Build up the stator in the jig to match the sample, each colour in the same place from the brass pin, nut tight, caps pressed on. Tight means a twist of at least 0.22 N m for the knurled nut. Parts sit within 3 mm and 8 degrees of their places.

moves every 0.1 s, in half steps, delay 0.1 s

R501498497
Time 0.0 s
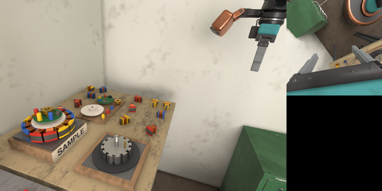C524 R596531386500600499444500417110

B501496500
B504487500
B508474500
B512461500
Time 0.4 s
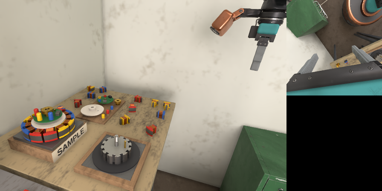C524 R598531391500600500444500417110

B516451501
B518444501
B520439501
B520437500
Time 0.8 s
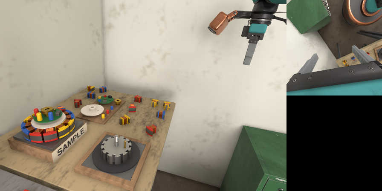C524 R604531414500600499445500417110

B519439500
B517445500
B515453501
B512463500
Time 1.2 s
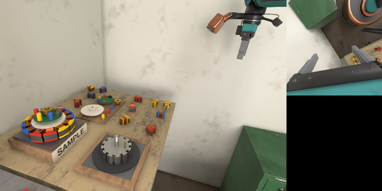C524 R611531437500600499445499417110

B508475500
B504489500
hold
hold
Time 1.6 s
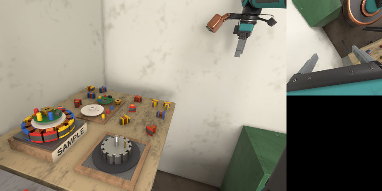C524 R612531444500600499445499417110

hold
hold
hold
hold
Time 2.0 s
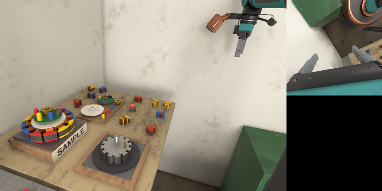C524 R612531444500600499445499417110

R483502490500498500500
R463508482
R435516472500494500500
R414522461500492500500
R399526456500492500500
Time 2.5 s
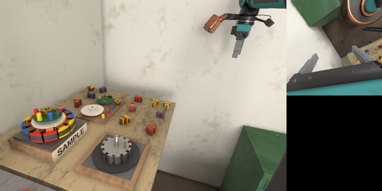C524 R606533441500600499446499416110

R393526452501492502500
R390528451501492502500
R390528451501490502500
R390528451501490502500
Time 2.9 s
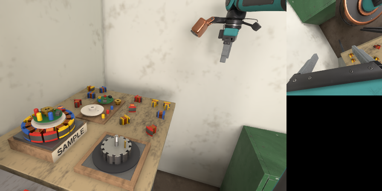C524 R587538434500600499451500413110

R390526451501490502500
R391526453501490502500
R388526452501492502500
R388528452500492500500
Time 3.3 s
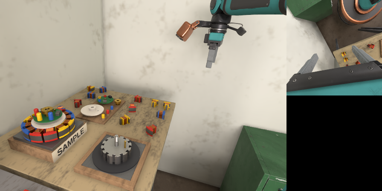C524 R572542428501600500455500411110

R388528452498492501500
R388530452499490503500
R390528451501490502500
R390528451501490502500
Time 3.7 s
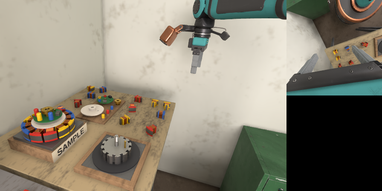C524 R555547420501600499459500409110

R390528451501492502500
R391528453499492503500
R391530453499492503500
R391528453499490503500
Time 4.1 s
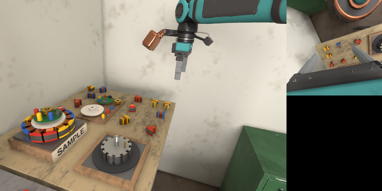C524 R536552412501600500464500407110

R389530453501490502500
R388530452501490502500
R391530453501492502500
R405524460499492503500
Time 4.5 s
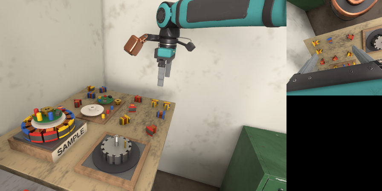C524 R521557406501600500468500405110

R423518468
R451510480499496503500
hold
R491500495
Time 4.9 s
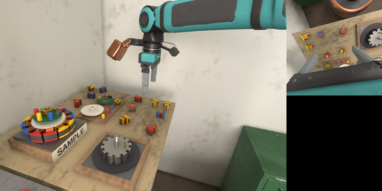C524 R509560401500600500471500404110

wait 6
R501496497
hold
hold
R493502483
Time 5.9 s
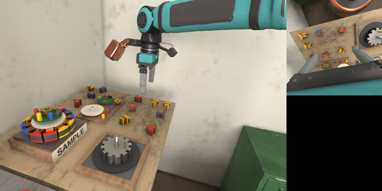C524 R508560401500600499471499404110

R480508467
R464514441
R452520422
R443524411
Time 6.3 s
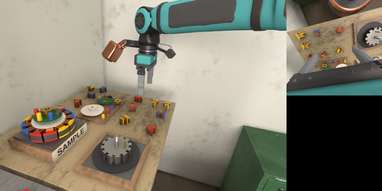C524 R505561396500600499471499404110

R438526404
R438528402
R438528402
R438528402
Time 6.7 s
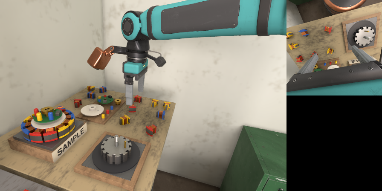C524 R494566379500600500471500404110

R438528404
R436526403
R439524406
R448522417
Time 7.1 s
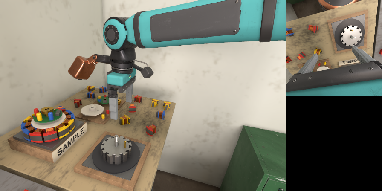C524 R485570367500600500471500404110

R459518434
R475512458
hold
hold
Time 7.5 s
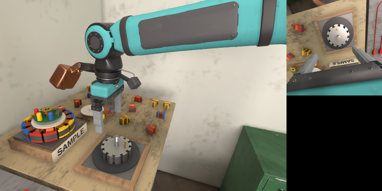C524 R479573357500600500471500404110

hold
hold
R483496507
R463492515
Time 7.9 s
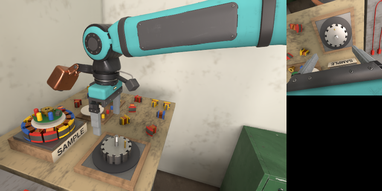C524 R478573356500600499471499404110

R436488528
R416486537
R401484543
R394484546
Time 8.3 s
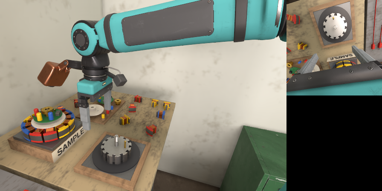C524 R467572361500600499471499404110

R392484547
R390484548
R390484548
R390484548
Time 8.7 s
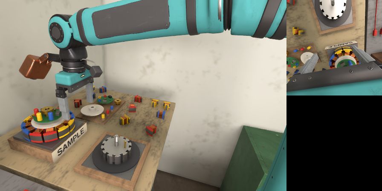C524 R449569369500600499471499404110

R390482548
R394482546
R407484541
R427486533
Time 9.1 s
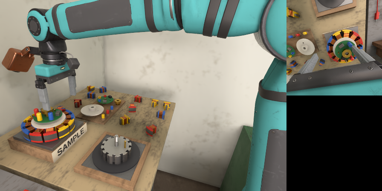C524 R432567376500600499471499404110

R454490520
hold
hold
hold
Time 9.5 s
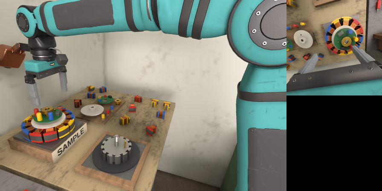C524 R426566379500600499471499404110

hold
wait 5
R508496503500504500500
R516496507500510500495
R528496511500518500500
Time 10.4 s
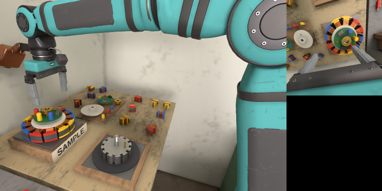C524 R427566379500600499470499405107

R540494514500526500493
R553492520500534500500
R563490524500542500494
R569490527500546500500
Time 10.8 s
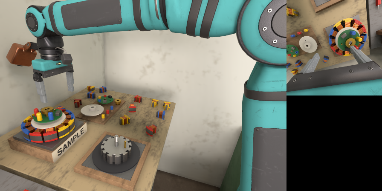C524 R434565382500600499455499411094

R571492528500550500495
R571492528502550499500
R570498524502550499496
R565502524502550499500
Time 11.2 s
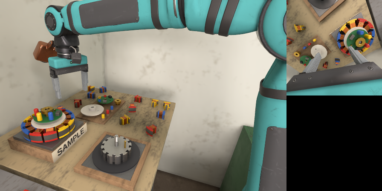C524 R446565387499600500430499429085

R562506521500550500496
R559510520500550500500
R556512517500550500497
R555516513500550500500
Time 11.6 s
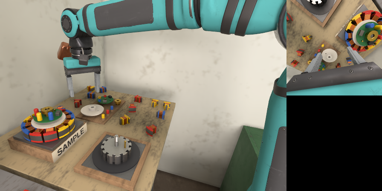C524 R454566389499600499415499448078

R553520514499550498496
R549522511501548497500
R549524511501548497497
R549526509502550499500
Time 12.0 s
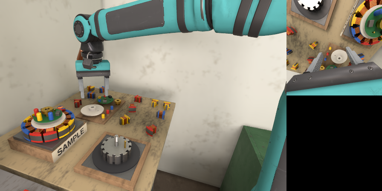C524 R461570391500600499404500472071

R547528510500550500496
R546528508500550500500
R546528508500550500497
R546528508502550499500
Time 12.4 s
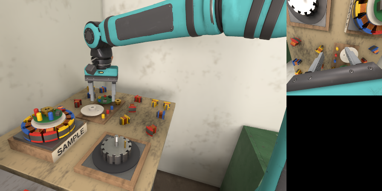C524 R469575393499600499400499499064

R544528508502550499497
R544528508500550500500
R546528508500550500497
R546528508500548500500
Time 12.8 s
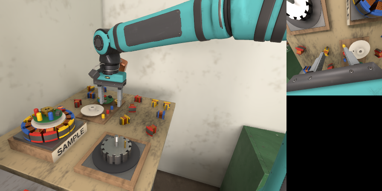C524 R476580394499600500405499530058

R546528508502548499496
R546528508500550500500
R546526508500550500500
R542524507500546500500
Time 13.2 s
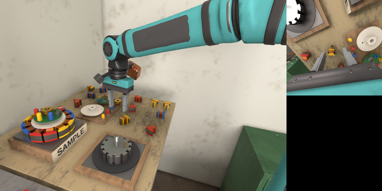C524 R483585396499600500416499554054

R539520506499540498497
R531518503501532497500
R525514503502526499500
R518510502502518499500
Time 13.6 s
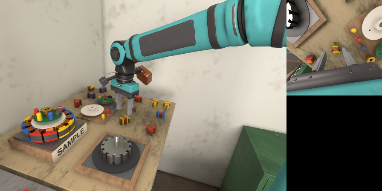C524 R487587396500600500426500567051

R513506501500512500500
R509502501500508500500
R504500500500504500503
hold
